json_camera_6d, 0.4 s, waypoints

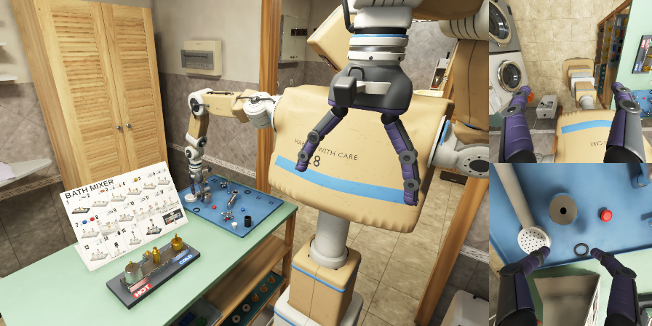R -233 162 1336, -1 91 41, 61 33 -72, 65, tips 0 -41 146, 0 41 147. L 147 20 371, -2 92 40, -79 -26 56, 126, tips 0 75 146, 0 -74 147. Base. Camera 759, 1 -91 -40
{"right": {"position": [-0.233, 0.162, 1.336], "rotation": [0.789, -0.245, 0.563, 0.614, 0.331, -0.716], "gripper": 0.065, "thumb": [0.000, -0.041, 0.146], "index": [0.000, 0.041, 0.147]}, "left": {"position": [0.147, 0.020, 0.371], "rotation": [-0.619, 0.301, -0.725, -0.785, -0.260, 0.562], "gripper": 0.126, "thumb": [0.000, 0.075, 0.146], "index": [0.000, -0.074, 0.147]}, "base": [0.000, 0.000, 0.000]}

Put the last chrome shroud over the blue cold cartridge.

{"right": {"position": [-0.228, 0.160, 1.342], "rotation": [0.789, -0.239, 0.566, 0.614, 0.330, -0.717], "gripper": 0.066, "thumb": [0.000, -0.041, 0.146], "index": [0.000, 0.041, 0.147]}, "left": {"position": [0.155, 0.012, 0.379], "rotation": [-0.619, 0.294, -0.728, -0.785, -0.260, 0.563], "gripper": 0.126, "thumb": [0.000, 0.075, 0.146], "index": [0.000, -0.074, 0.147]}, "base": [-0.056, 0.002, -0.007]}
